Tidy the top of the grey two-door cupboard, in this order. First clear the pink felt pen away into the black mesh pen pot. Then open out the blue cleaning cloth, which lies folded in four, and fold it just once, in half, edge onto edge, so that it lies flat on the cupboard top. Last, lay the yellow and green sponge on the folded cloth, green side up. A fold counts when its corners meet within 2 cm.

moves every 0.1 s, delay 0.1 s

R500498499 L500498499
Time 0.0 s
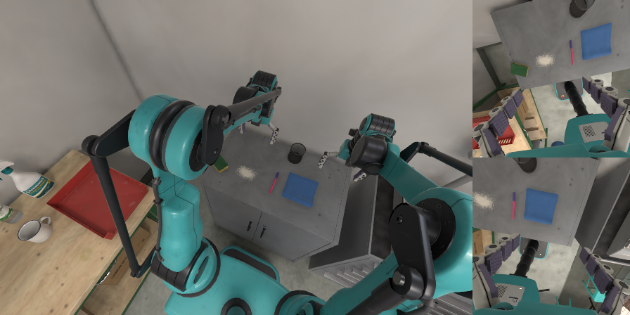C557 R599670341500600500590500457116e562556257 L524662379500600500590500457116e482555292

R499500499 L500500499
R499504499e501507503 L499505499e501507503
R499511499e501514502 L499511499e501514502
R500519499e501522502 L499518499e501522502
R500525499e501527503 L500525499e501527503
R500532499e502530505 L500531499e502530505
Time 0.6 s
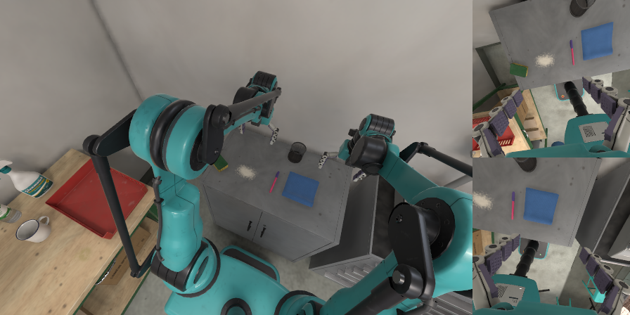C557 R599670341500600500590500457116e562557258 L524662379500600500590500457116e482555293

R500531499e502530504 L500531499e502530504
R499529499e502529504 L499529499e502529503
R499527499e501529503 L499527498e501528503
R499525498e501528502 L499525498e501528502
R499525498e501529502 L499525498e501528502
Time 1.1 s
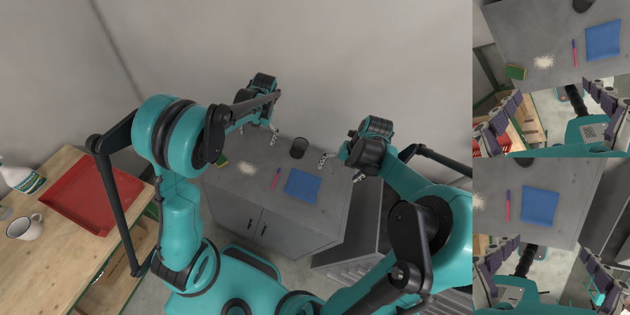C557 R599672341500600500590500457116e563557258 L524664379500600500590500457116e482556293

R500526499e501529502 L500526499e501529502
R500526499e501529502 L500526499e501529502
R500526499e501529502 L500526499e501529502
R500526499e501529502 L500526499e501529502
R499525499e501529502 L499525499e501529502
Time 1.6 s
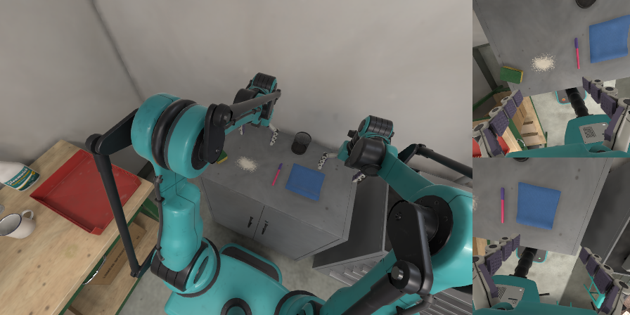C557 R599672341500600500590500457116e563557258 L524664379500600500590500457116e482556293

R499526499e501529502 L499526499e501529502
R499525499e501529502 L499526499e501529502
R500526499e501529502 L500526499e501529502
R500526499e501529502 L500526499e501529502
R500524499e500528501 L500523499e500528501
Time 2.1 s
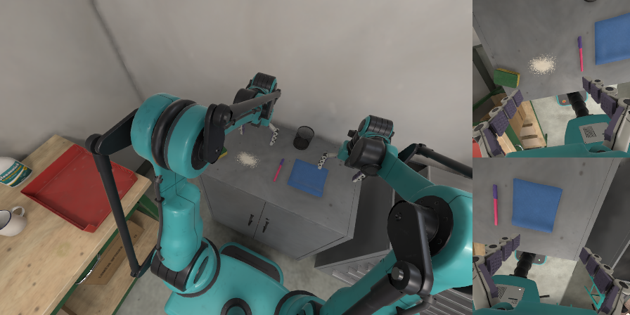C557 R599671341500600500590500457116e563557258 L524664379500600500590500457116e482556293

R500518499e500526499 L500518499e500526499
R499511499e500518499 L499511499e500518499
R499504499
hold
hold
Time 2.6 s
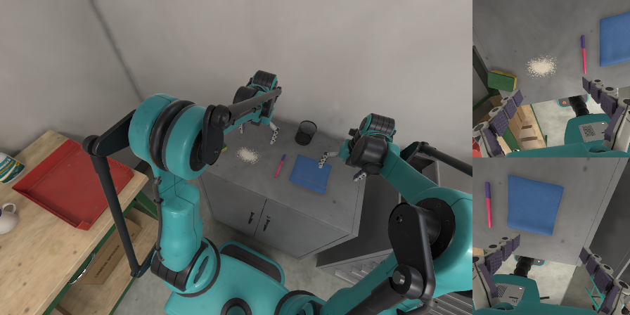C557 R599670341500600500590500457116e562556257 L524662379500600500590500457116e482555292

L500499499
hold
hold
L518508500496500502480
L535518501491500504461
L550526503488500506500
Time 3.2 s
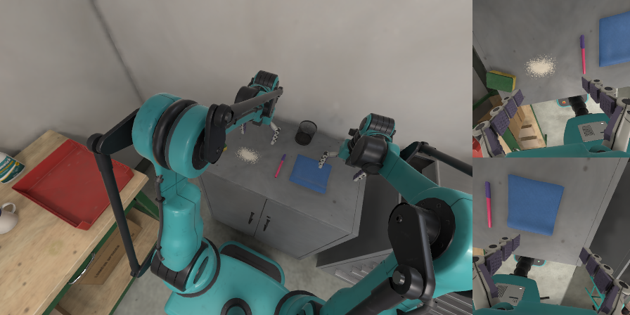C557 R599669341500600500590500457116e563557258 L526663379499600498590500457108e483556294

L556529503486500507460
L558529502486500507480
L557528502486500506473
L557528502486500506500
L554527502487500506500
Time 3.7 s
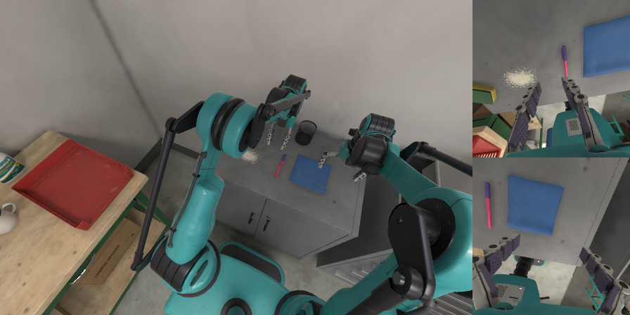C557 R599670341500600500590500457116e562556257 L548675380490597479590500457038e499570311

L539520501490500504500
L521511500
hold
L501500498
hold
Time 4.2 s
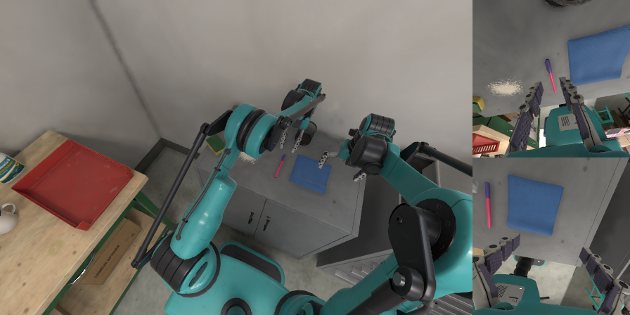C558 R599670341500600500590500457116e562556257 L560681381485594469590500457037e510585320

hold
hold
hold
L499497499
L498496499
hold
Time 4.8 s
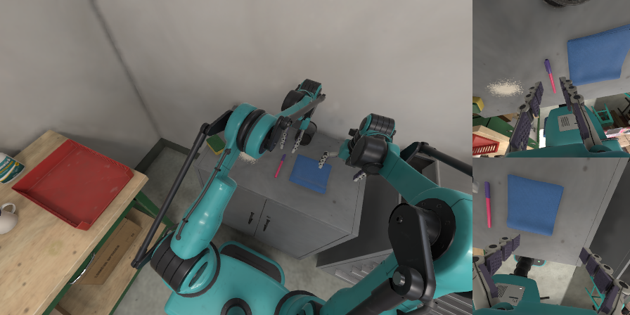C558 R599670341500600500590500457116e562556257 L561681380485594469590500457037e510585321

hold
hold
L500516499
L500533499500501500500
L501543499
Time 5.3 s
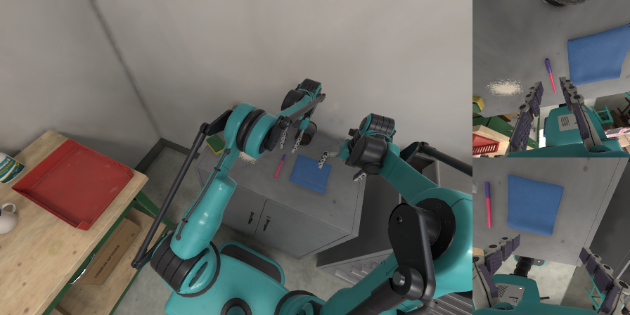C557 R599670341500600500590500457116e562556257 L560681381485594469590500457037e510585321

L500543499
L500533499
L499522499
L499515499
L499512499
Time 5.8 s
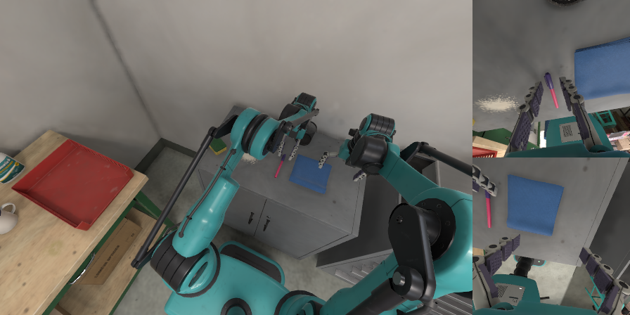C558 R599670341500600500590500457116e562556257 L561697380485594469590500456037e513593324

hold
L500504500
hold
R500499500
hold
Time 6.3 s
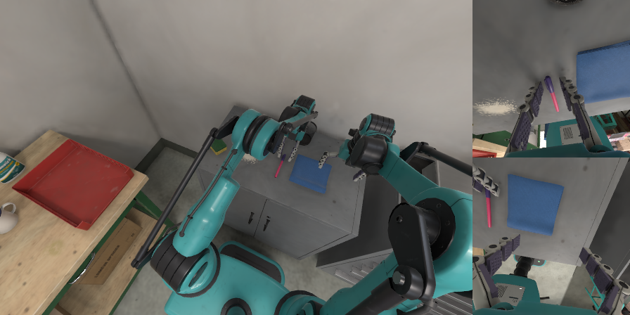C557 R599670341500600500590500457116e562556258 L561699381485594469590500456037e514594326

hold
L500501500501500500490
L500499500501500500490
L500498500501500500490
hold
L499498500500500500472
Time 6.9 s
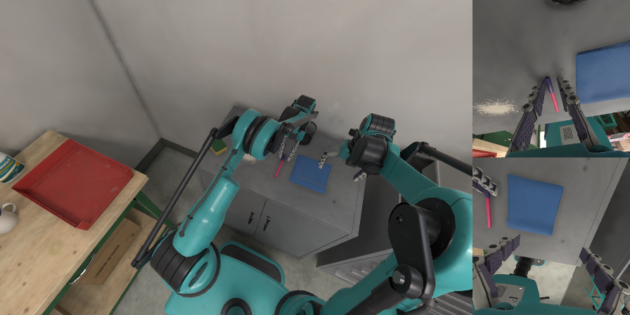C557 R599670341500600500590500457116e562557258 L561699381485594469590500456027e514594325

hold
hold
R502498499500500500485 L499496499
R520497502 L499484499501500499500
R541495506500500500470 L500470500503500498500
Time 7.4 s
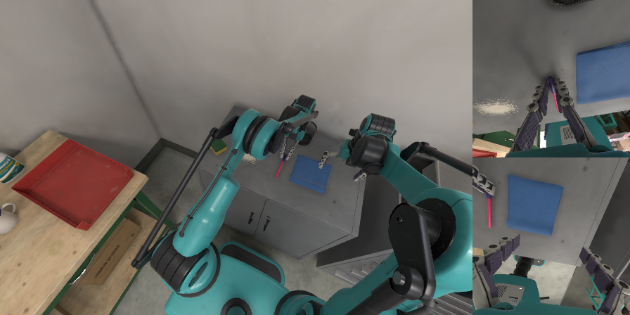C558 R599670341500600500590500457116e562556257 L561699381485594469590500456013e514594325

R557494508 L502458503509500496500
R565494509500500500466 L505452505515500493500
R567494509 L506449506520500490500
R567493509501500499481 L506447507523500489500
R567493509 L506446507523500488500
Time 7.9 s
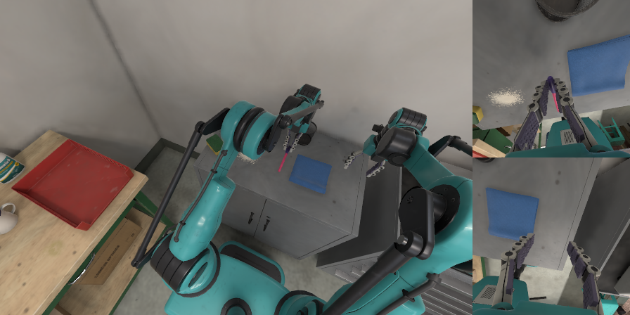C558 R622668344499600499590501457068e570561262 L562683382493599485590500456013e509580317

R567494509501500499481 L507446508524500489500
R567494510 L507447509524500489500
R564494509 L509449511524500488500
R546495506 L513453516523500488500
R525496503 L518457521523500488500
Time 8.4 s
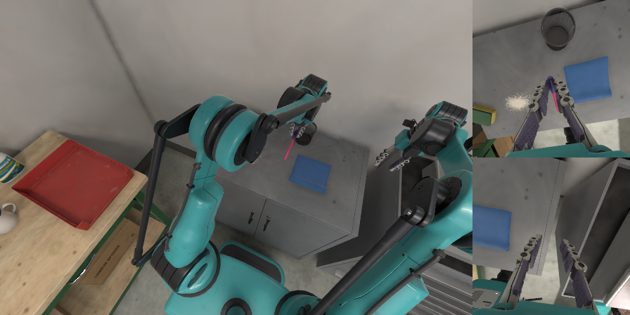C557 R648666349499600500590501457041e583570269 L566662387508598517590500456013e498563301

L525464529523500488500
L531470537523500489500
L538476544523500489500
R499499500 L543480549523500489500
L546482551524500488500
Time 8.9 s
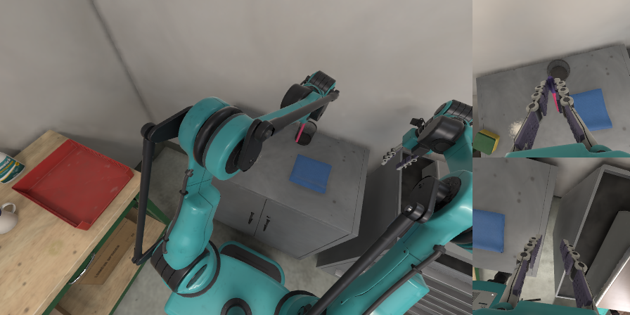C557 R653666349500600500590500457041e587573271 L578649400522586546590500456013e496560296

L544484549523500489500
L531488535517501491500
L517493519
hold
L501498502
